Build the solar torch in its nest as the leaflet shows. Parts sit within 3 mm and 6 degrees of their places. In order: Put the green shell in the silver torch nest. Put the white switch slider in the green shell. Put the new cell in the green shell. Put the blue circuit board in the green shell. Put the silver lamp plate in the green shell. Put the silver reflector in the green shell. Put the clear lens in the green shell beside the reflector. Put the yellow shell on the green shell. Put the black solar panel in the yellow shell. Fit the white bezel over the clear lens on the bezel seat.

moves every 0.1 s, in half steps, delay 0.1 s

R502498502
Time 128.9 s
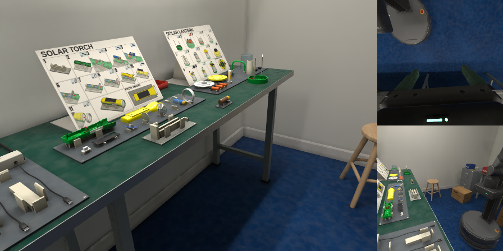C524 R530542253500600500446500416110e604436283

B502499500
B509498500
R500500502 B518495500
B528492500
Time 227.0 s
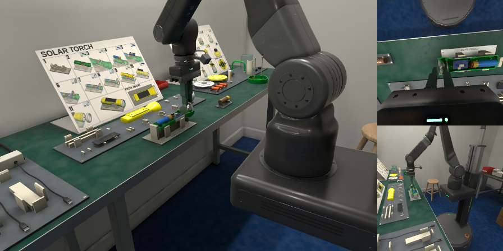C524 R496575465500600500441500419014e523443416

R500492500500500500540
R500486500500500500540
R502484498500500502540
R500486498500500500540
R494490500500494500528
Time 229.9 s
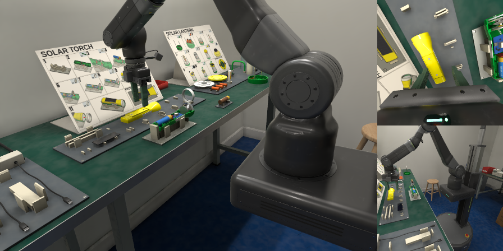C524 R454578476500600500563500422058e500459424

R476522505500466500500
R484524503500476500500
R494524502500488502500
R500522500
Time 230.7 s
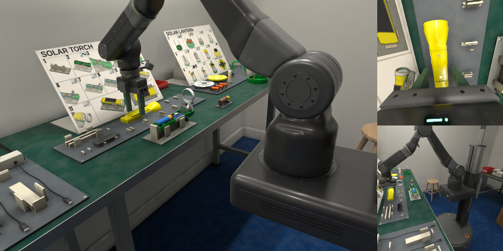C524 R448588478500600499580500441058e494466427

R502512498
R502510498
R502508498
hold
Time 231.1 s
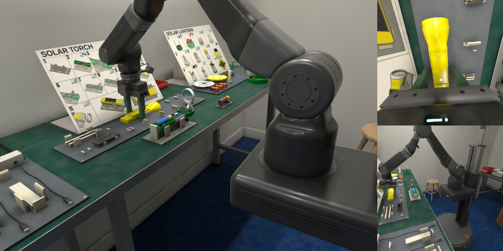C524 R448591477500600500580500441058e492468428

hold
hold
R500498500500500500460
R500498500500500500460
R502500498500500500460
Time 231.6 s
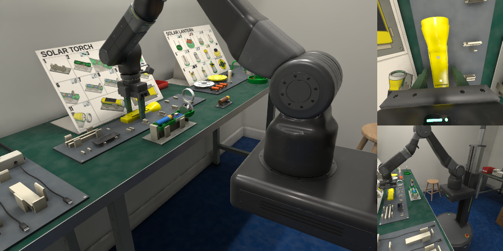C524 R448591478500600499580500441058e492468428

R502498498502500500460
R502498498500500500490
R500498500500500500490
R502500500500500500490
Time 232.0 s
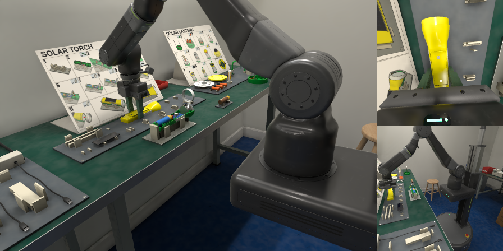C524 R448591477500600500580500441039e492468427

hold
R502498498
hold
hold
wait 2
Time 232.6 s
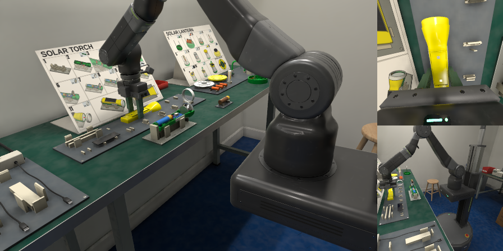C524 R448591477500600500580500441039e492468428

R500496500
R500492500
R502488500
R504484498
R504478498
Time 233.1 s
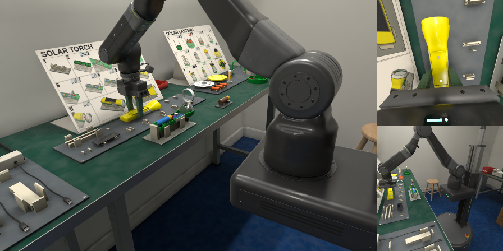C524 R448589478500600500580500441039e493467427

R502470496
R506464496
R512460493
R525458479
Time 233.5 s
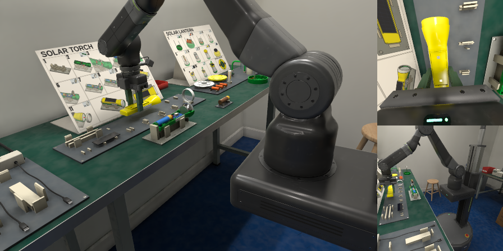C524 R449583477500600500580500441039e495464426

R536456464
R545464453
R549474445
R554482435
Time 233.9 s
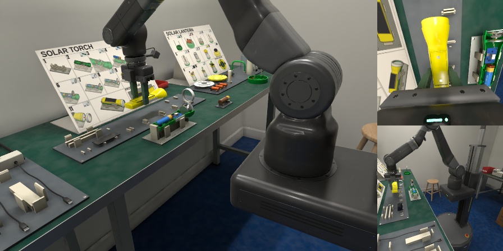C524 R457575469499600500580500441039e503455420

R556486427
R556492429
R554496437
R549498449
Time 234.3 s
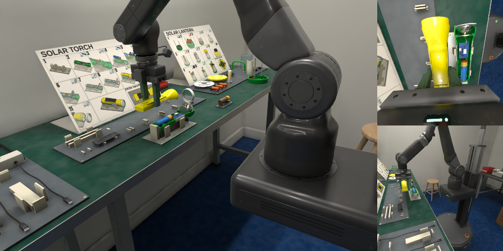C524 R470573453499600500580501441039e513445409

R544498461
R538498470
R531498476
R523504481
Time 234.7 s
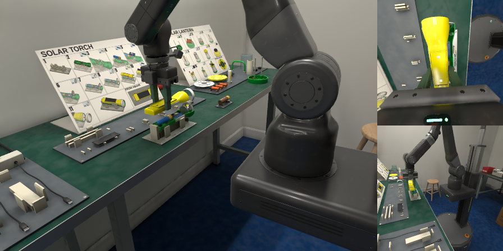C524 R478573446500600500580500441039e519441405

R517510487
R510512493
R506512498
R504512500
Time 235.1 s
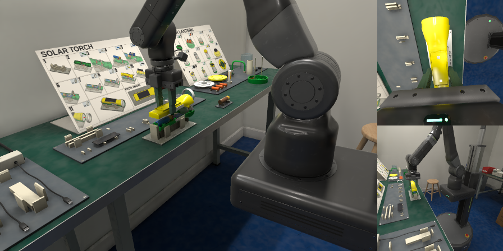C524 R481575444500600500580500441039e518442405

R502510500
R500508498
R500508498
hold
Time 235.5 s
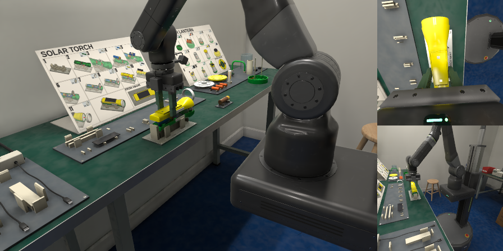C524 R481577444500600500580500441039e517442405

hold
hold
R504502498
R504504498
R504504500
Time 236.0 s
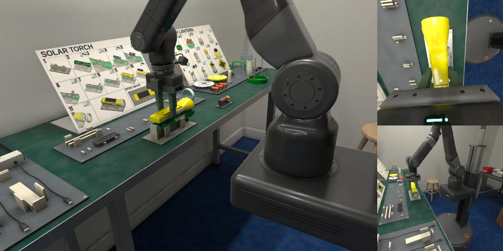C524 R481578444500600500580500441039e516443406

R502504500500498500500
R502504498
R502504498
R500504500
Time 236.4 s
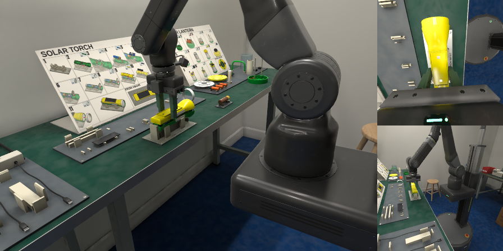C524 R481579444500600500581500441039e515443406

hold
R500502500
hold
hold
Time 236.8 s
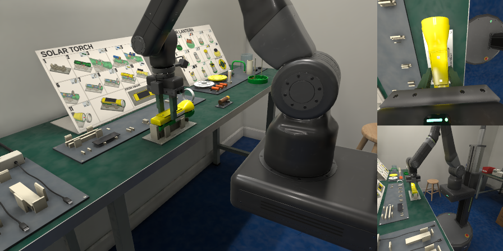C524 R481580444500600500581500441039e515444407

hold
R502500500
R500502500
R500502500
R502502500
R502502500
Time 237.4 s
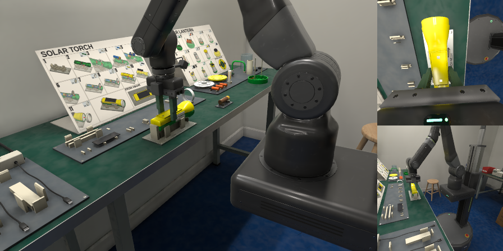C524 R481580445500600500581500441039e514444407

R502502498
R502502498
R502504498
R502506498
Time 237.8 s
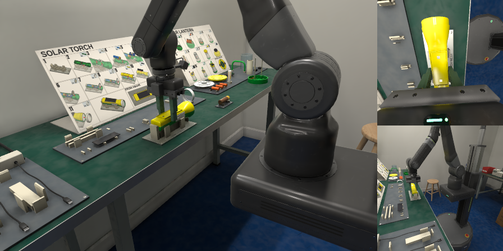C524 R481581445500600500581500441039e514444407

hold
hold
R502506500
R502508500
R502510500
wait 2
R500508498
R500506498
R502502498
R502498498
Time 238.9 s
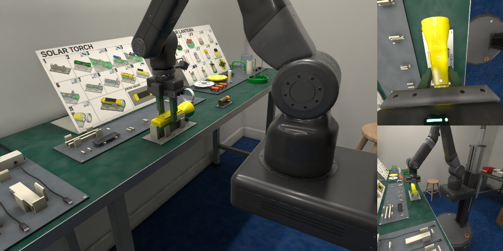C524 R481581445500600500581500441039e514444407

R502494496
hold
hold
R502498500
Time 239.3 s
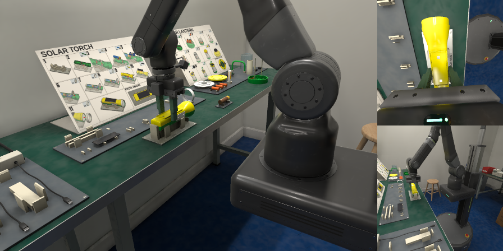C524 R481580444500600500581500441039e514444407

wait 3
R500500500
hold
hold
R502500498
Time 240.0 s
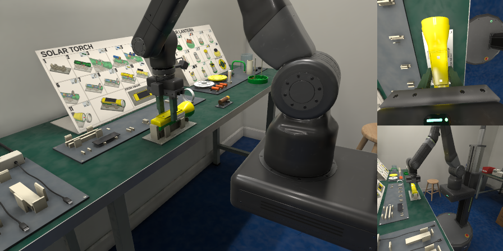C524 R481581444500600500581500441039e514444407

R502502498
hold
R502500500
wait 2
R502500500500500500514
R502500500500500500509
hold
